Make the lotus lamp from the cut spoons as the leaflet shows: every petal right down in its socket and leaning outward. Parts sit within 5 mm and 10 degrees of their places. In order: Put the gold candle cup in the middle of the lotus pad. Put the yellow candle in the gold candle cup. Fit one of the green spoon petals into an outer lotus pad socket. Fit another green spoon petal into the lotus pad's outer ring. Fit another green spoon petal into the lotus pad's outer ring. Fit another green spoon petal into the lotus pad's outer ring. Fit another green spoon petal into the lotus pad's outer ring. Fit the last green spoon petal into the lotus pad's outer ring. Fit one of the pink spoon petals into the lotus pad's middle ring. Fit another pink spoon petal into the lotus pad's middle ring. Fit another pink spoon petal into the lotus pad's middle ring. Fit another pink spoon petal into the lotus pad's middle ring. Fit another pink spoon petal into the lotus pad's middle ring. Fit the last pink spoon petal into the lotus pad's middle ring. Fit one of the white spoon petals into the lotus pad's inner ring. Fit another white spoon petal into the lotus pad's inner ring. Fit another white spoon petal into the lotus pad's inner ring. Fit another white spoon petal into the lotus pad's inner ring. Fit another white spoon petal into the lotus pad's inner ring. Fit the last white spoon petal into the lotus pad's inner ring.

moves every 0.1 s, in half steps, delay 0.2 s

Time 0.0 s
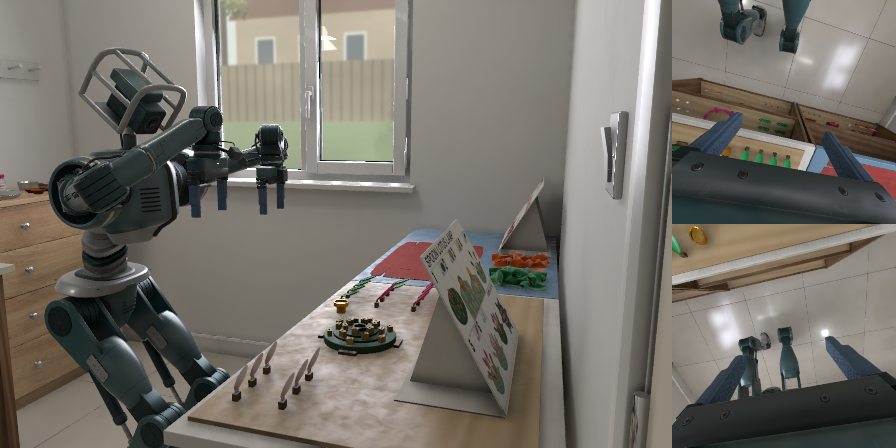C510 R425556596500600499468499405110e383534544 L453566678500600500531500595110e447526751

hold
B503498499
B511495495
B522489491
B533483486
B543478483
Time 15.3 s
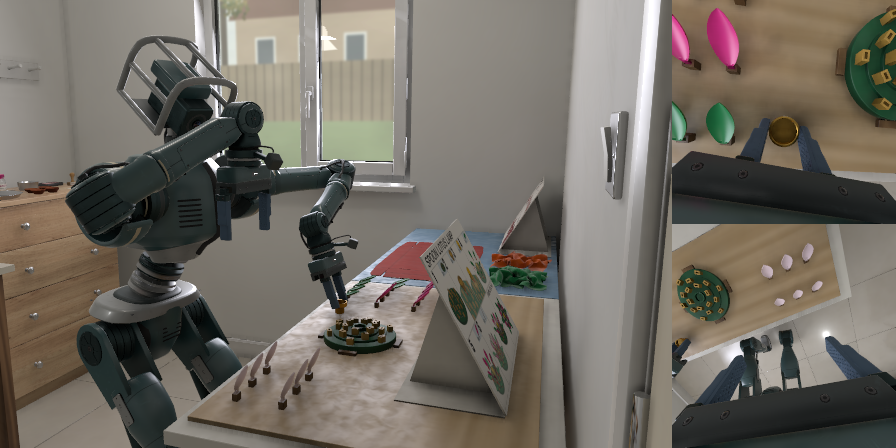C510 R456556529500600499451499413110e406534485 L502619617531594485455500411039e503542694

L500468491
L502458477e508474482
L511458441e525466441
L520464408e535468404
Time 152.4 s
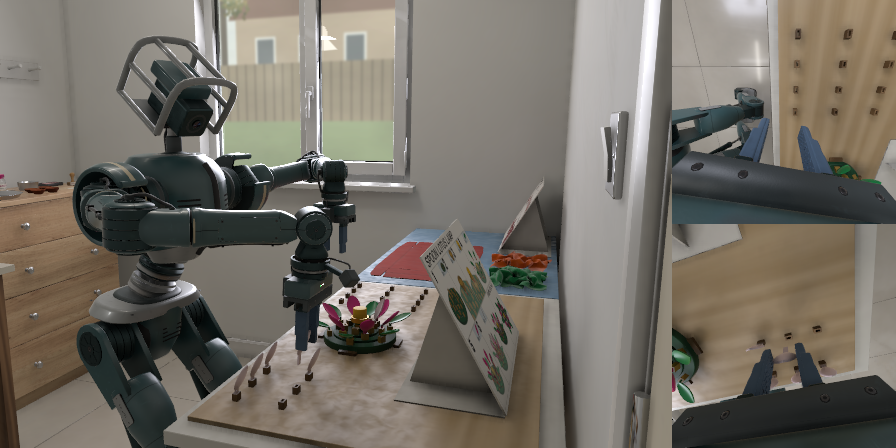C510 R486600503493600502461499408031e417543489 L498590645500600500584500446041e482538718

R567484609497528497500
R566490611498528495500
R566498611498526495500
R567502609499526497500
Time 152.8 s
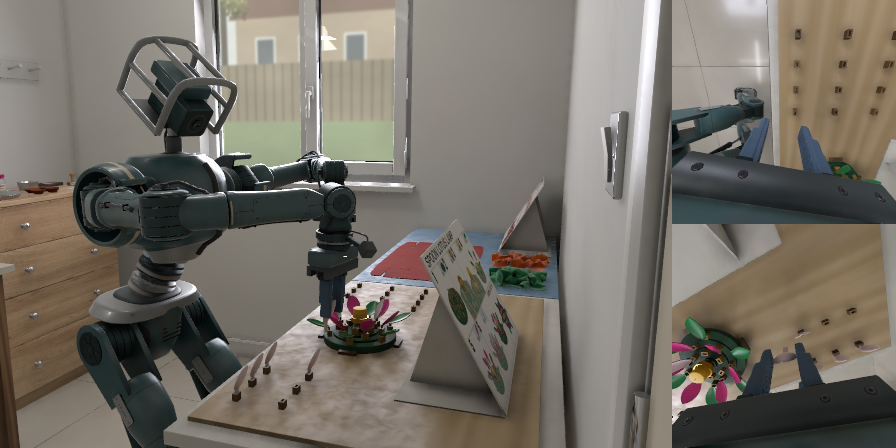C510 R499593523496600501445499417031e430540499 L498590645500600500584500446041e482538718

R565508604499526497500
R557516596497524497500
R544528573497516497500
R530538549499508497500
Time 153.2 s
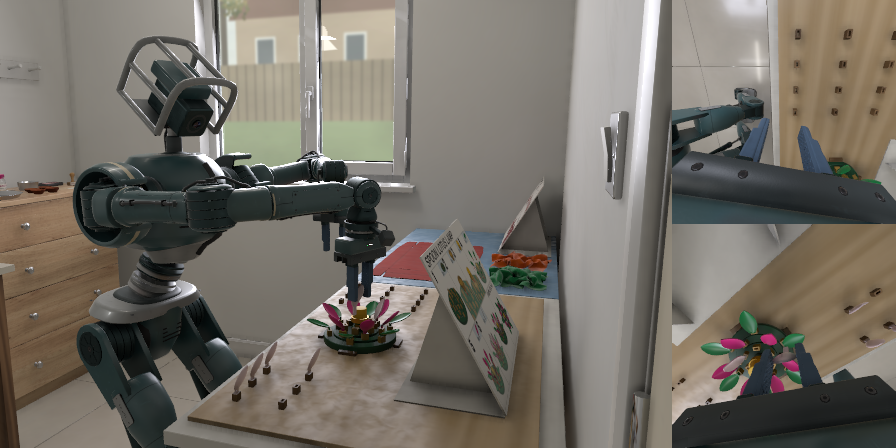C510 R513593547498600501429499429031e445540517 L498590645500600500584500446041e482538718

R516538523501504498500
R506532507
R500518500
R500506500
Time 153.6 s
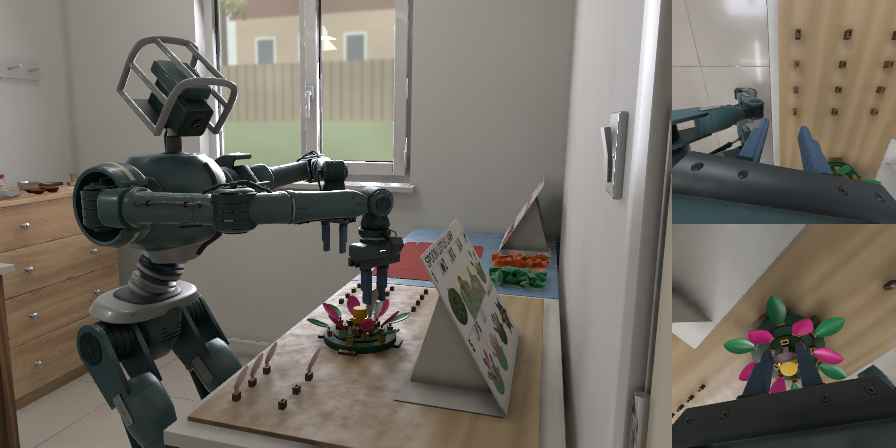C510 R521600558500600499424499435031e452544530 L498590645500600500584500446041e482538718

hold
hold
R500504500
R500508500498500499500
R500512500
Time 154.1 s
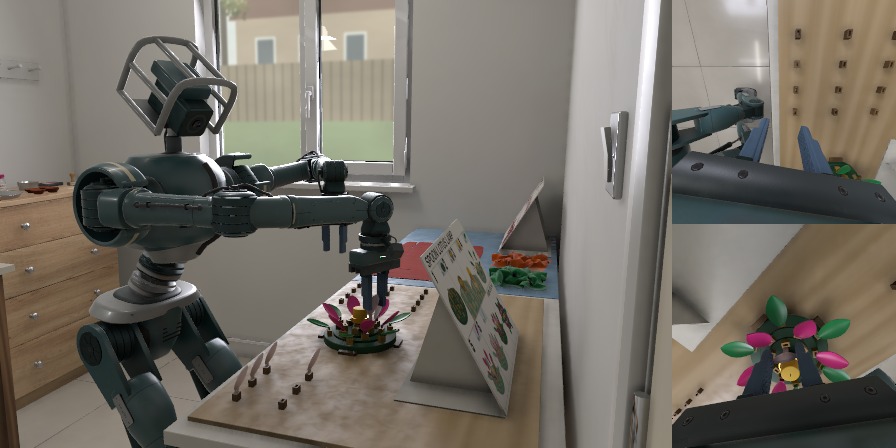C510 R521602558500600499424500436031e452545530 L498590645500600500584500446041e482538718

R500512500
R500512500
R500512500
R500512500
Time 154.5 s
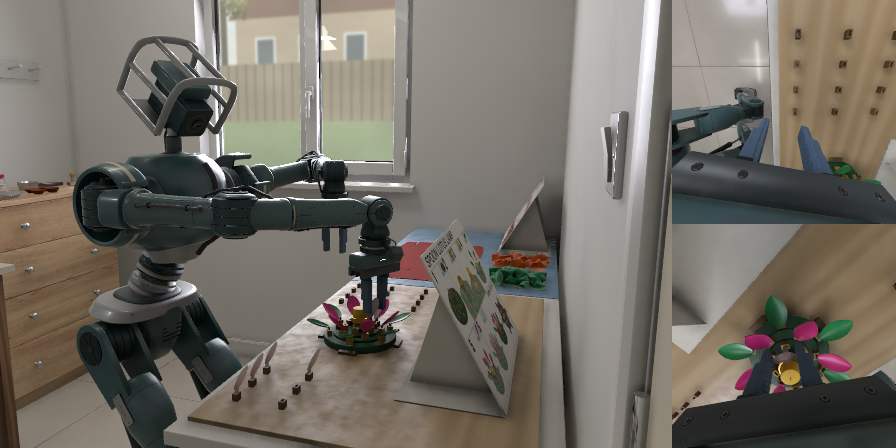C510 R521604558500600499424499435031e452546530 L498590645500600500584500446041e482538718

R500512500
R500510500
R500508500
hold
